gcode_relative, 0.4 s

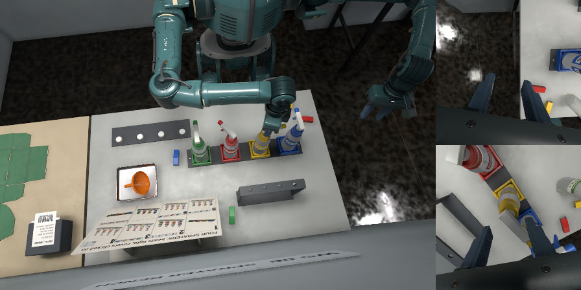R 426 32 252, 1 0 -100, -93 38 0, 50. L 434 374 254, 14 -4 -99, -26 -97 0, 40. Base. Camera 749 -167 1021, -34 3 -94, 13 99 -1

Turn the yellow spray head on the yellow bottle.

T1 G91 G1 X-0.7 Y1.4 Z-9.1 A-0.5 B0.5 C0.0 S49.9
